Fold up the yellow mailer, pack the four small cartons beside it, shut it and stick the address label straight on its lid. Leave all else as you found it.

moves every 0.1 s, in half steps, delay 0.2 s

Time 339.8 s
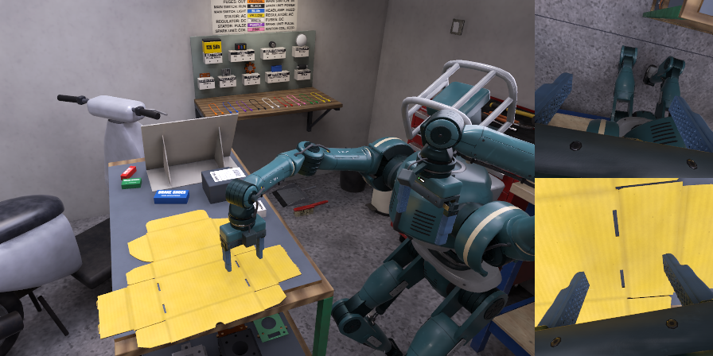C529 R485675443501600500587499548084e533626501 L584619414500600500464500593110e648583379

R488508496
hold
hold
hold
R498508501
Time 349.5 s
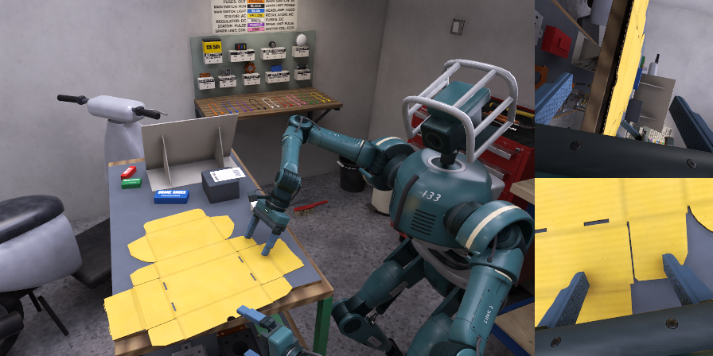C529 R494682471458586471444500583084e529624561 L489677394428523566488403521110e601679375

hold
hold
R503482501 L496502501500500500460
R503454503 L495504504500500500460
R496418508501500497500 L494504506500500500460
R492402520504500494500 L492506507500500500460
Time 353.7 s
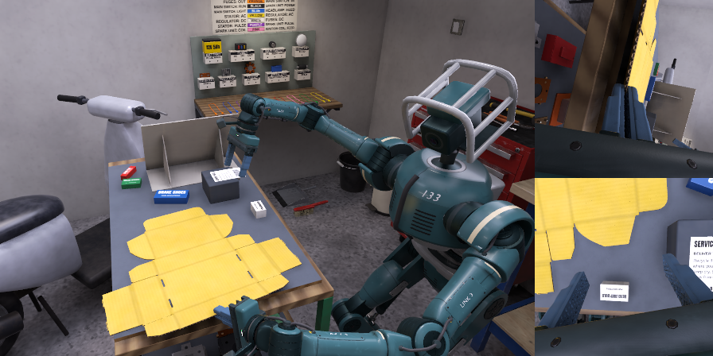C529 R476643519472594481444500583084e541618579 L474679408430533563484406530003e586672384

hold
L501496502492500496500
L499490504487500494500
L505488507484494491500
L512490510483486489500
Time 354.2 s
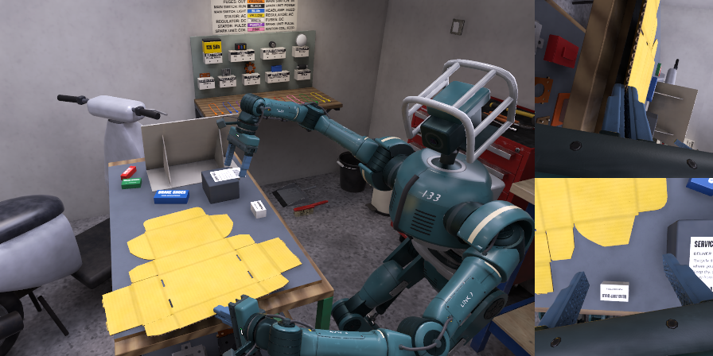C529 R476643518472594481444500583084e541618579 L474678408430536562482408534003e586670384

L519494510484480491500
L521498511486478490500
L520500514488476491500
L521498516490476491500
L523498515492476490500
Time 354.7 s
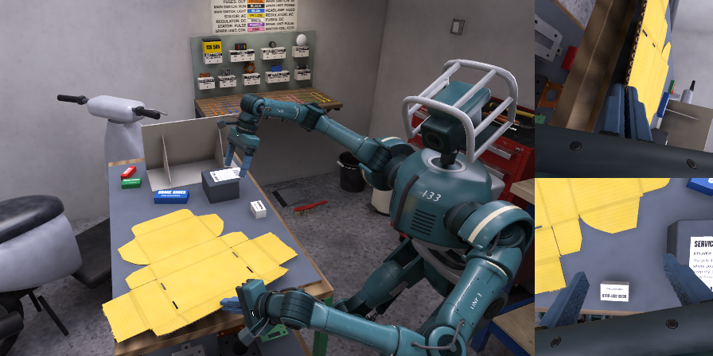C529 R476643519472594481444500583084e541618579 L479676412424548543468414540003e592669376

L525498516492476490500
L526500518492476490500e503486490
Re503494501 L527498522494476489500
L529498521494476489500
R500500500 L530500523494476489500
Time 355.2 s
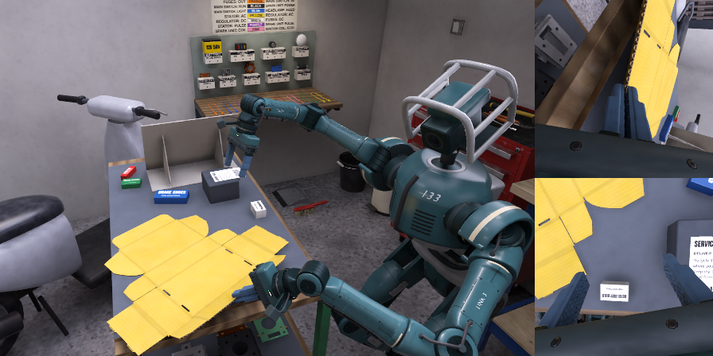C529 R476643519472594481444500583084e541618579 L486675417420556521453419536003e594666373

L530502525497474491500
L531498527497474491500
L532498529496476489500
L530500530498476488500
L530500530498474488500
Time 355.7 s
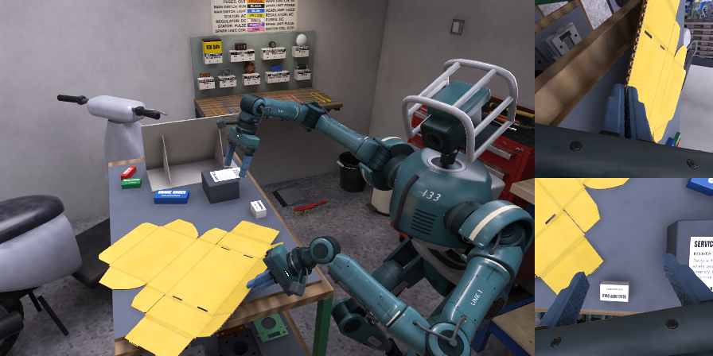C529 R476643519472594481444500583084e541617579 L494674424421561499441423526003e590665377

L530500530498476488500
L531500531500476489500
L530500530500476489500
L524500525500480489500e473478527
L517500517501488491500
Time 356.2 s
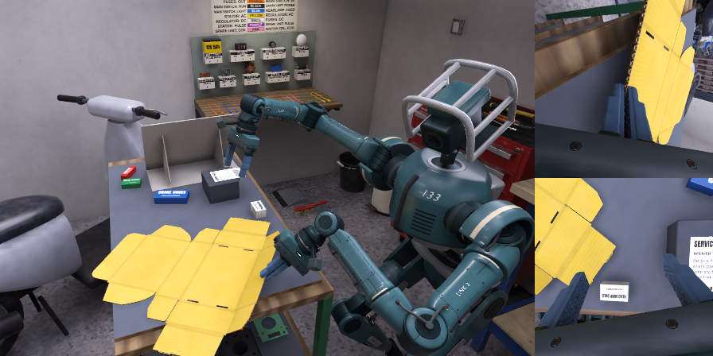C529 R476643519472594481444500583084e541617579 L502673433428566480431428512003e582664385

L509500507501494496500
hold
Le497492499
hold
hold
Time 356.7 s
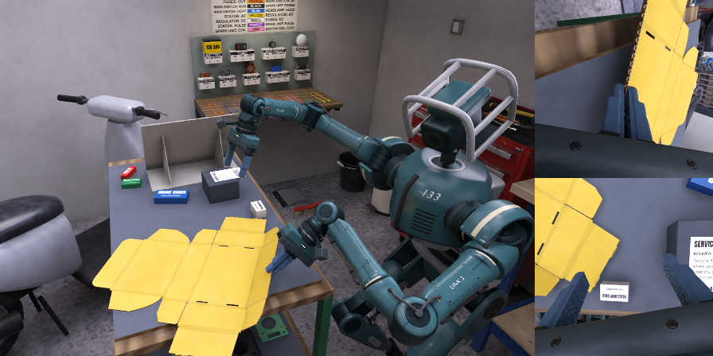C529 R476643519472594481444500583084e541617579 L504673435430567476430429508003e579660387

hold
hold
L500504500
hold
L500504500
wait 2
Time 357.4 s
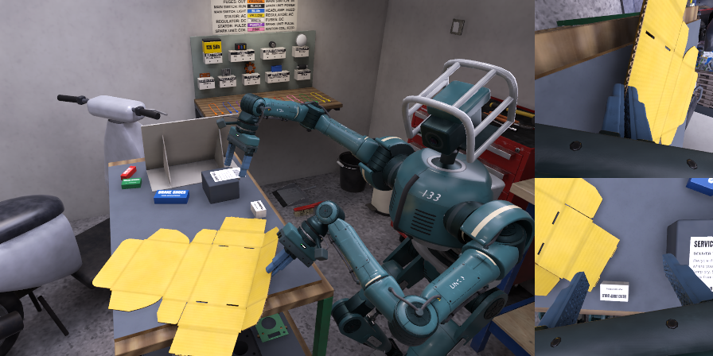C529 R476643519472594481444500583084e541617579 L504673435430567475430429508003e579660387

hold
L501502504502494495500
L505502507502486493500e485482516
L505500509501480491500e478466521
L507498512501478491500e474462529
L505498515503476490500e476462532
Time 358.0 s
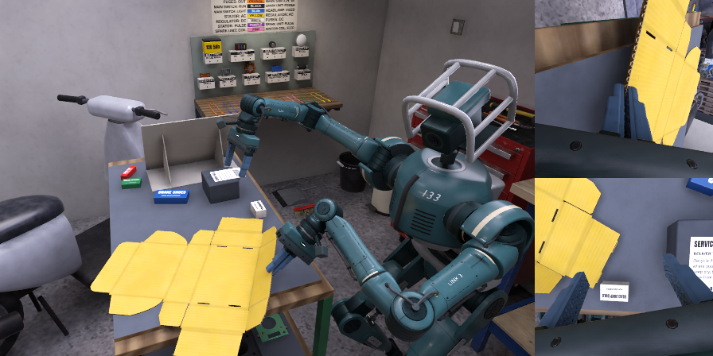C529 R476643519472594481444500583084e541617579 L505673436434569470427431502003e577657390

L505500515503476490500e475462537
L506500517502476489500e478464538
L507500521503476490500e480468539
L511498524505476490500e482464538
L516500526505476490500e484468538
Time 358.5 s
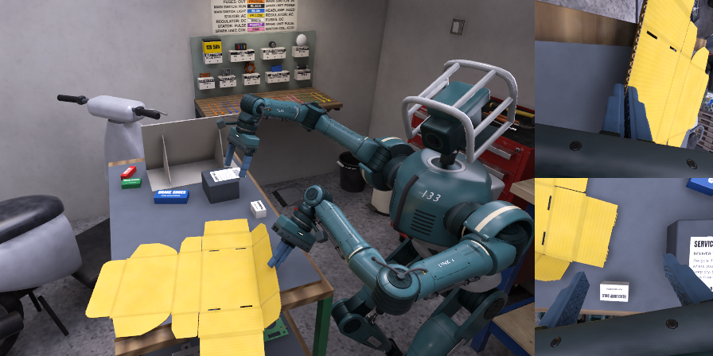C529 R476643519472594481444500583084e541617579 L507673441447573456424436484003e570647400

L519498529505478490500e485472542
Re501494502 L522498532505478490500e487474541
L525500534507476489500e491476539
L529502534509476488500e493470539
L534498535509478488500e496460536
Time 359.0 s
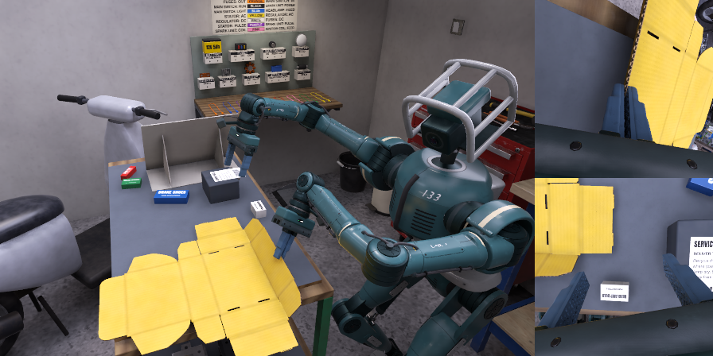C529 R476644519472594481444500583084e541617579 L512672449464578448425443466003e567638411

L538498535509480488500e498460530
L542498534510482486500e501464525
L545498530510484486500e502470518
L547498525512490485500e502480506
L545498520515494482500e502484495
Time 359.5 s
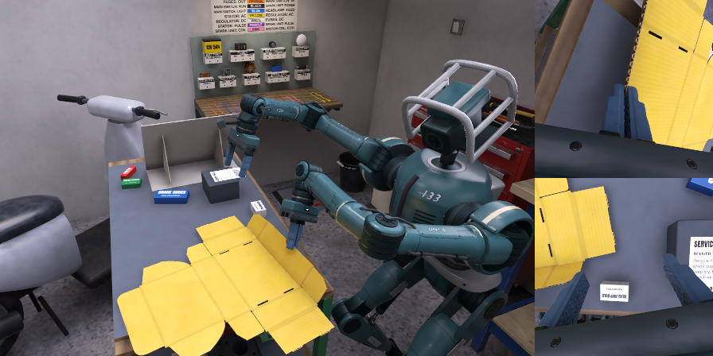C529 R476644519472594481444500583084e541618579 L522671458482584448428453449003e566628419

L529498511517498481500e505486490
L514500503518498479500e505486490
L501500497519498476500e505486490
L494500494520498478500e504486492
L489502493518498479500e504488494
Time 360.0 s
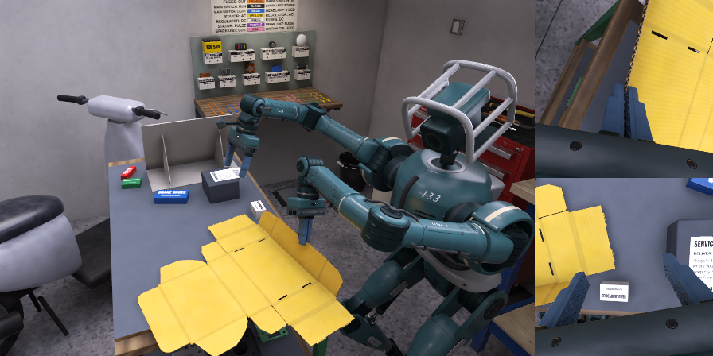C529 R476643519472594481444500583084e541617579 L529670460498591459423472443003e568623418

L489502493518498479500e503492497
L489504493520498480500e501494497
L492504495520498480500e502498499
L491506493518498479500e499500503
L491506493518498479500e498502505
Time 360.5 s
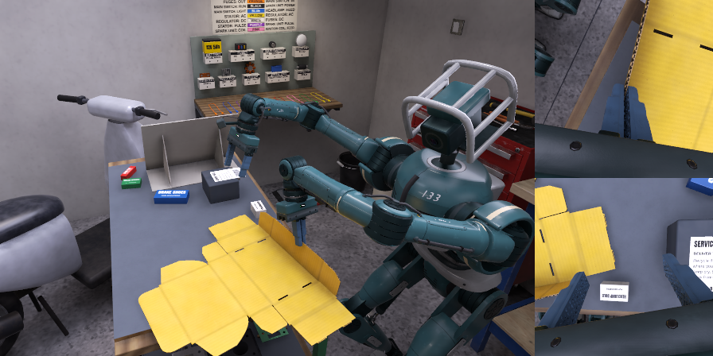C529 R476643519472594481444500583084e541618579 L526669459516595472420496441003e568620419

L493506492518498479500e498504507
L493508492518498479500e498510511
L491508493518498479500
L493508492518498479500e493522517
L494508494515498484500
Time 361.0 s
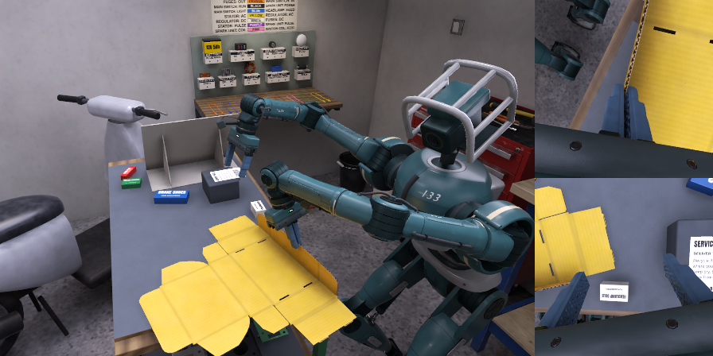C529 R476643519472594481444500583084e541618579 L524669457534593486421520442003e567621423

L496508495511498490500
hold
hold
hold
L502508499504498499540
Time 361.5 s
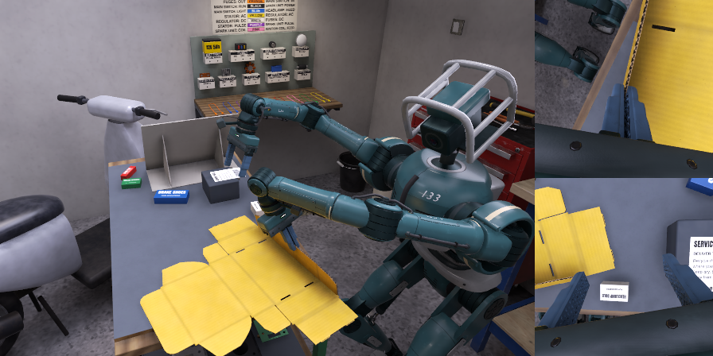C529 R476643519472594481444500583084e541617579 L523670456541591492423530443003e567624426

L502508499504498499540
L499504496502498499540
L497502497500500500540
L498500501500500500537
hold
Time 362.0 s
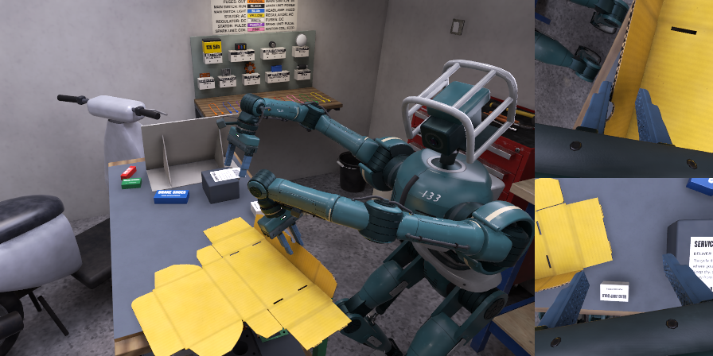C529 R476643519472594481444500583084e541618579 L523671456542590493424531443038e567624425

hold
hold
hold
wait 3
L500494500499500503500
L500484500496500506500
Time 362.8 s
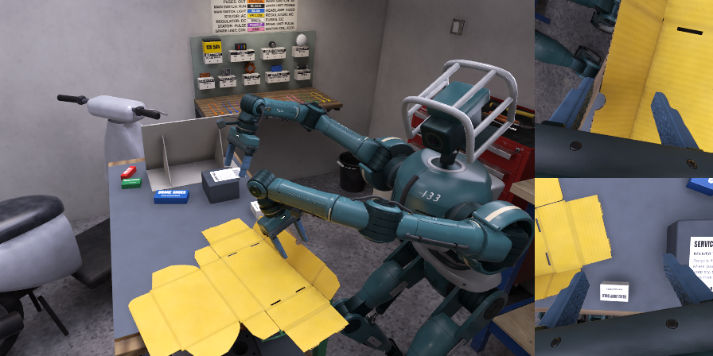C529 R476643519472594481444500583084e541617579 L523671456542590493424531443066e566624426

L500478500493500509500
L500476500491500510500
L500474500493500509500
L503474501493500511500
L502480499495500508500
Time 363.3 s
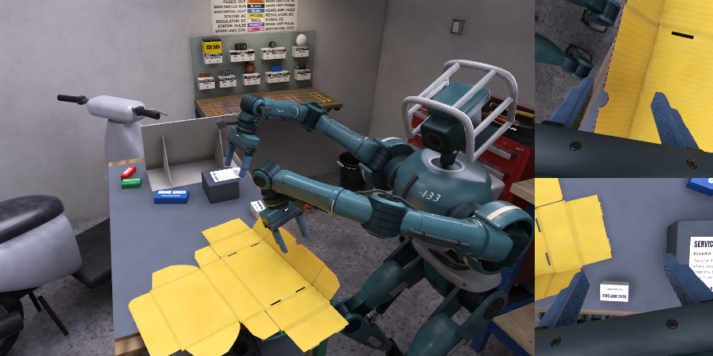C529 R476643519472594481444500583084e541617579 L523665456535593487422522442066e568619425

hold
hold
hold
R503508486500500500520 L504500501500504506460
R506516470502500499500 L509500501499508515460
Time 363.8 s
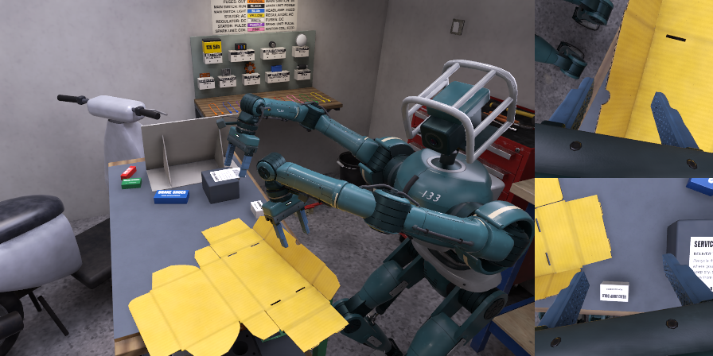C529 R476643519472594481444500583084e541617579 L523662456532594485421518441066e569617424

R507522455503500497500 L510498498499512522460
R509526443 L513498500499516526460
R510530441501500497500 L515500501499518528460
R512530438503500497500 L515500501499518528467
R512530438502500495500e481492460 L515500501499516528500
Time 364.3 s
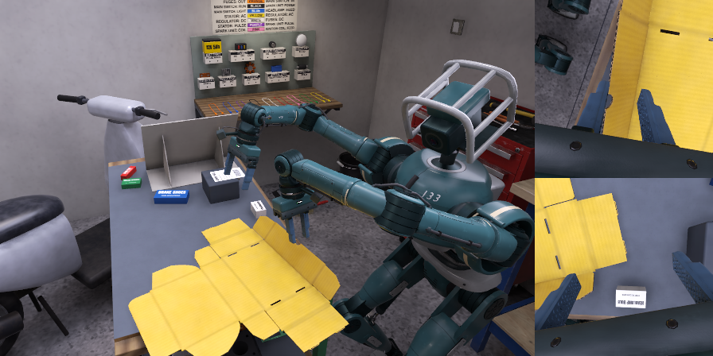C529 R478650506474595482444500583104e537617573 L526662456510598481412499452024e573610412

R510532441502498495500 L515500501499516528500
R511532443 L515498501499518528500
R512532440501500497500 L518498502499518528500
R512530438503500497500 L520500503499516528500
R510528439503500497500 L520504503499516528500e525478476
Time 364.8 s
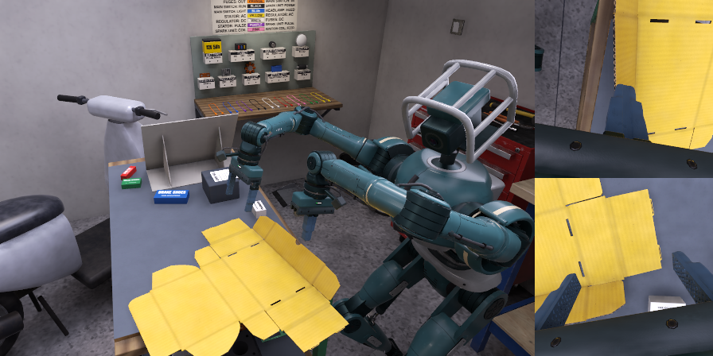C529 R481659490478596485443500582104e532617562 L531662457480596481409474467000e580604402

R509530442503500497500 L523508504498518529500
R511530443502500495500 L525512506498518529500
R511530443 L523518504499518528500
R510530441501500497500 L518522504499516528500
R509528442503500497500 L512522504499516528500
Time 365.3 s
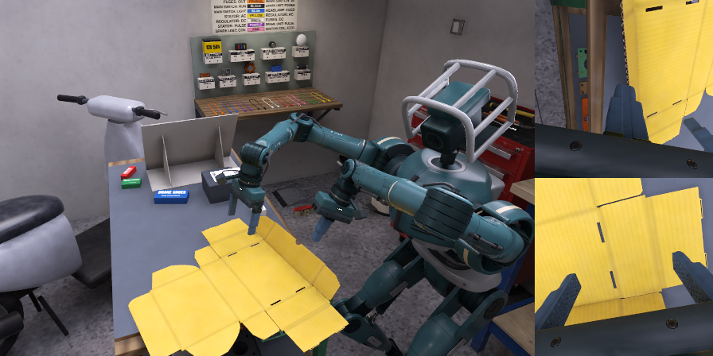C529 R484667473481597487443500582104e528618547 L537665458451586486416449482000e586599396

R510528441503500497500e494504443 L503524503499518526500
R512530438501498497500 L499530496499518526500
R510530441501498497500 L495534491499516528500
R507524455501500497500 L488534491499516526500
R504516471501500497500 L485528493500514523500
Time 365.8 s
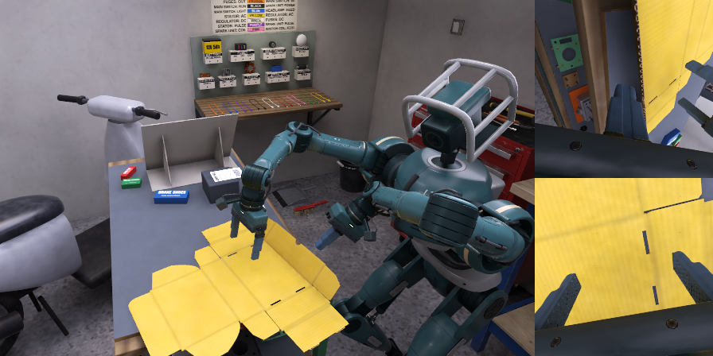C529 R487675457485598490443500582104e526621531 L538673457429570495430429495000e586602393

R503516484 L480518497499508515500
R502520493 L475508501499504504500
R501522497 L484502502
R502522499
R504520499
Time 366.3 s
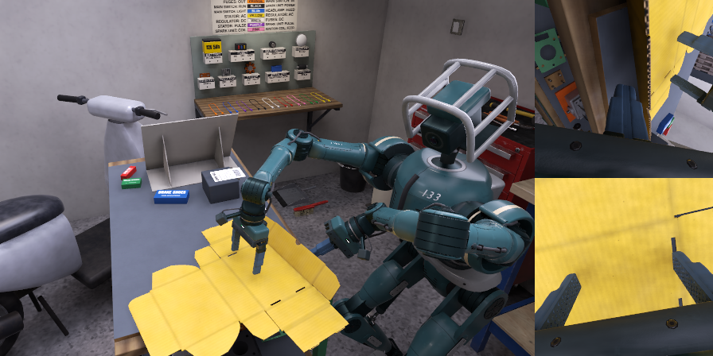C529 R488680452486599490443500582104e526624526 L533677457421562500438421501000e584607391

R502518499
R502512499
hold
L497502499
hold
hold
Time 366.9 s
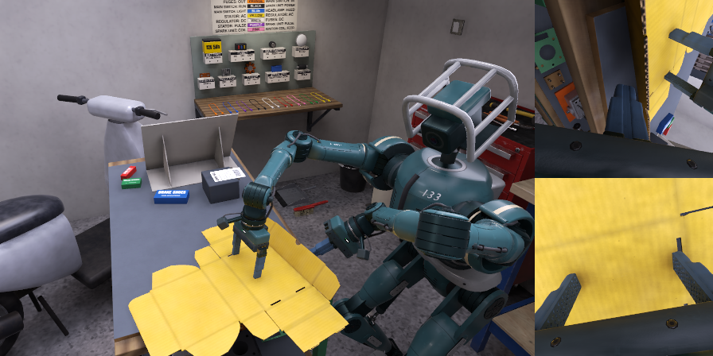C529 R488683452485598490443500582104e525625527 L533677457421562500438421501000e584607391

L495496498
L492492496
L491488493499500498500
L488486491501500496500
L487486492501500496500e515486495
L486486490501500496500
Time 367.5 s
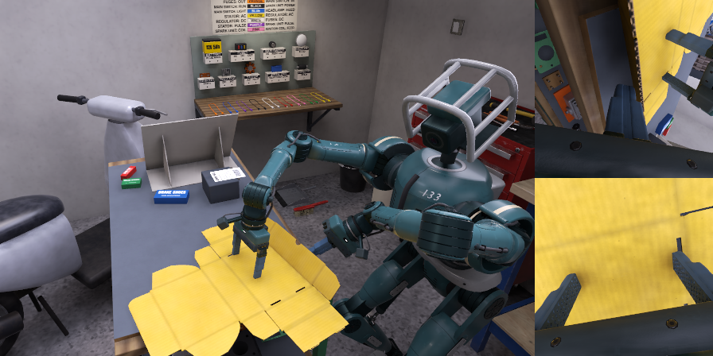C529 R488683452485598490443500582104e525625527 L532675456422563500437422501000e586605389

L484486491501500496500
L483486489501500496500
L483488489499500496500
L483490487499500496500
L483492487501500496500
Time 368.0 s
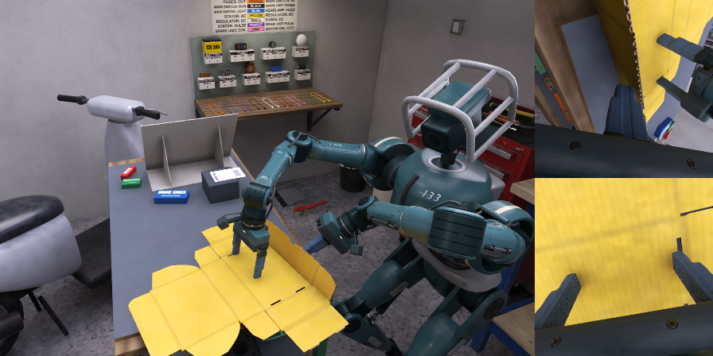C529 R488683452485598490443500582104e525625527 L528671453425566501434425500000e589603387

L481492488501498496500
L481494488
L480498486499500498500
L480500486501500496500
L478502487501500496500
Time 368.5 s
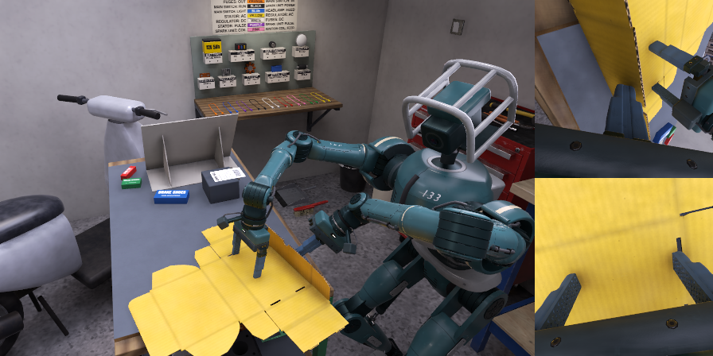C529 R488682452485598490443500582104e525625527 L523670450428569500431428500000e590603386

L479504489499500496500e501498502
R502514499 L481506488499500496500
L480508486499500496500
L480512486501500496500
L483514487501498496500
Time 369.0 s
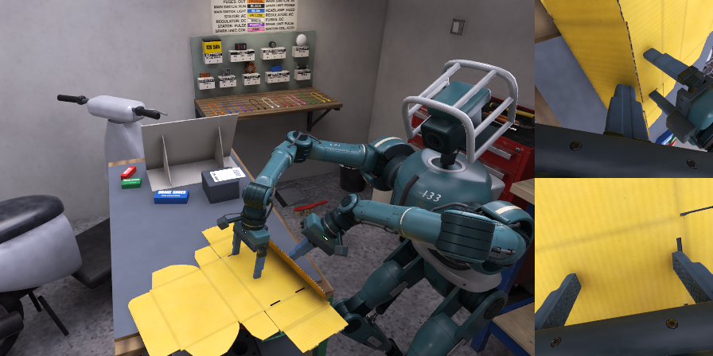C529 R488683452485598490443500582104e525625526 L519671447431573500427431501000e590604385

L483516487499498496500
L484518486498500494500
L485518488500500494500
L486518490
L488520490
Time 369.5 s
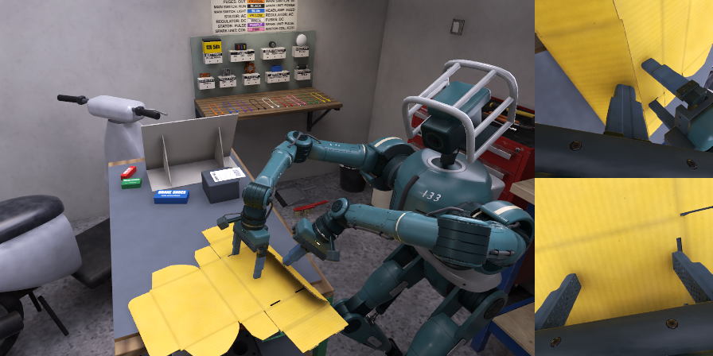C529 R488683452485598490443500582104e525625526 L515673444435576501424435501000e589606385

L488518491
hold
hold
L491514493
hold
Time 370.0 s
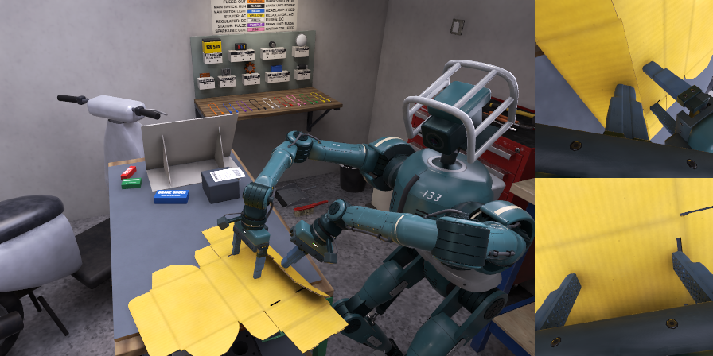C529 R488683452485598490443500582104e525625526 L514674444435576501424435500000e589607385

hold
hold
hold
hold
hold
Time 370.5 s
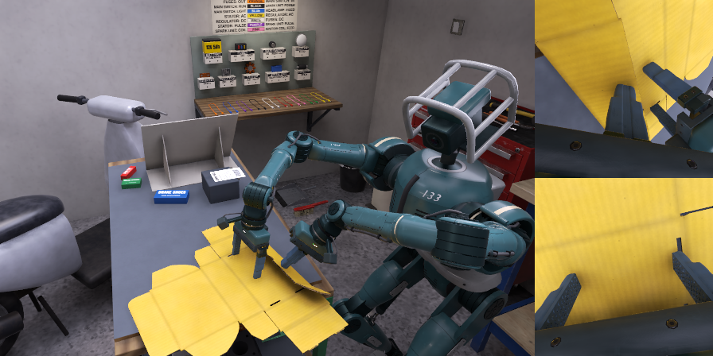C529 R488683452485598490443500582104e525625526 L514675444435576501424435500000e589607385

hold
hold
hold
L497504499
L505496502499500503500
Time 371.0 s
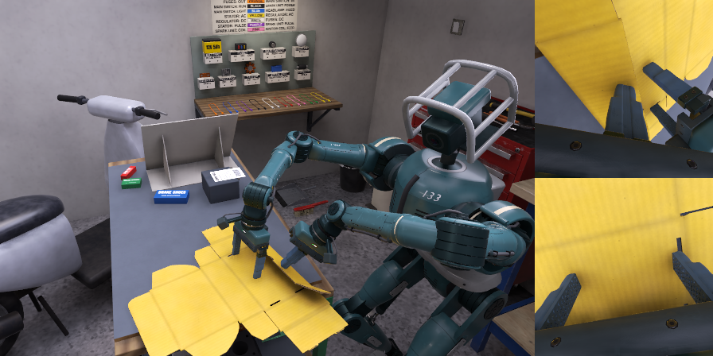C529 R488683452485598490443500582104e525625526 L514675444435576501424435500000e589607385

L514488510498500507500
L523482515499500509500
L528486520501500508500e506482506
L529492521501500508500
L532496523501500508500
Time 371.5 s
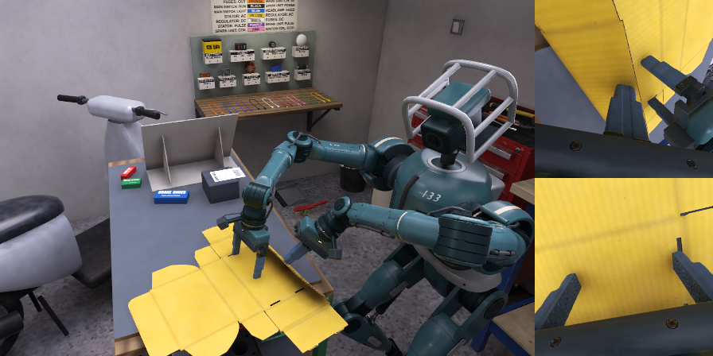C529 R488683452485598490443500582104e525625526 L518671446431573500427431501000e590603385

L532500523501500508500
L531508521499500509500
L529514521499500509500
L521514518500500506500
L512512510501500504500
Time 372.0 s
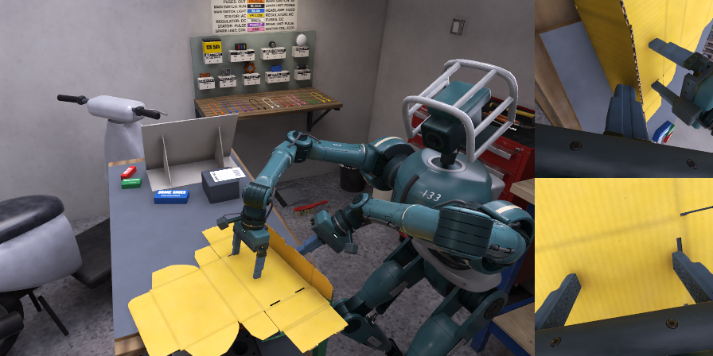C529 R488683452485598490443500582104e525625526 L527671452425567500433425501000e589603388

L506506504
hold
hold
hold
hold
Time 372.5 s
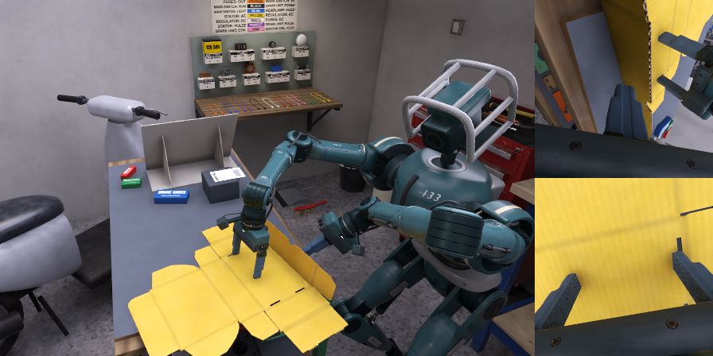C529 R488683452485598490443500582104e525625526 L530672454424565500435424500000e587604389

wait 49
L494498496499500498500
L488494491499500496500
L483490487501500496500
L477488483500500494500e514490493
L474492482499500492500
L472496482500500494500
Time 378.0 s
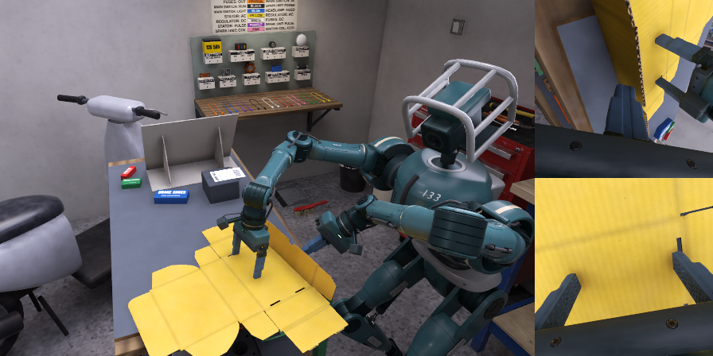C529 R488683452485598490443500582104e525625526 L527671452426567500433426500000e590602387

L472500480500500494500
L474502480500500494500
L474508482500498494500
L474512482500498494500
L475516484500500494500
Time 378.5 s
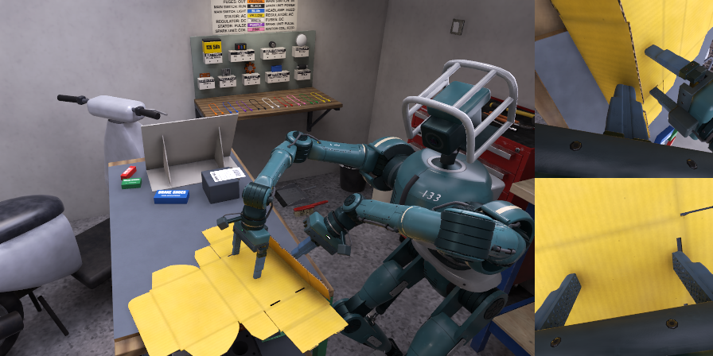C529 R488683452485598490443500582104e525625526 L520670448430572500428430501000e590603385

L477518483500500494500
L477522485500500494500
L480526486500500494500e491508503
L483524489
L483526489
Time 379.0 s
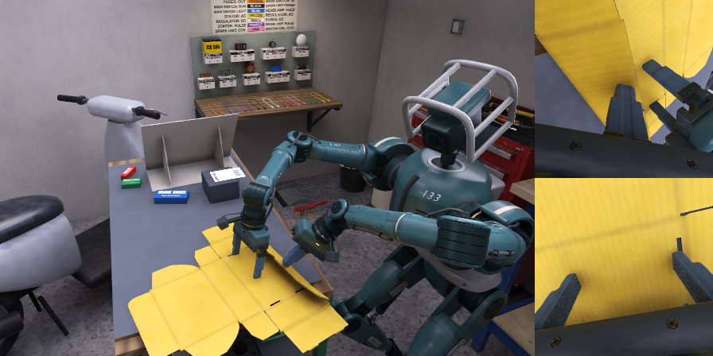C529 R488683452485598490443500582104e525625526 L515674444435576501424435501000e589606385

L484524491
hold
L487522492
hold
hold
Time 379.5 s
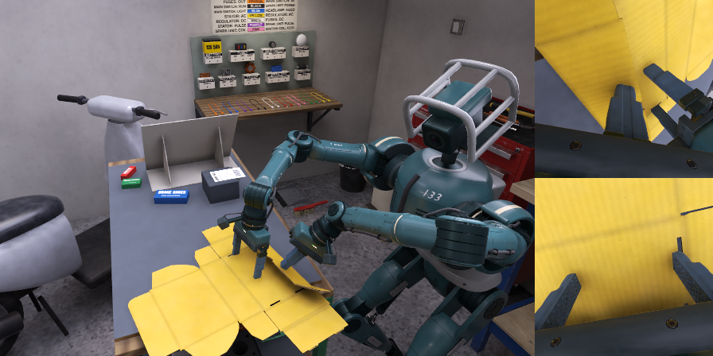C529 R488683452485598490443500582104e525625526 L514676443436576500424436501000e588606385

R500512500
hold
hold
L489516493
hold
